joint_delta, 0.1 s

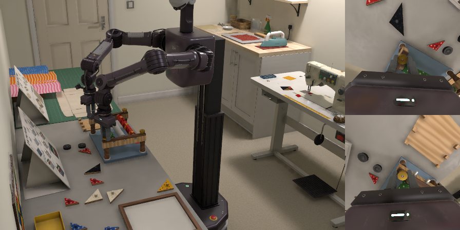R joints 94 24 -112 75 -71 8 13, 561 -145 139, 1 -1 -100, -78 -63 0, 27. L joints 102 23 -125 79 -61 16 -9, 556 156 138, 0 0 -100, 41 -91 0, 25. Torso joints 799. Base. Camera 934 1789 997, -37 -83 -41, -91 40 1

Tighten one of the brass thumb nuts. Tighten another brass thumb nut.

R497498503495498505768474 L512490478500517510235476 B500500500
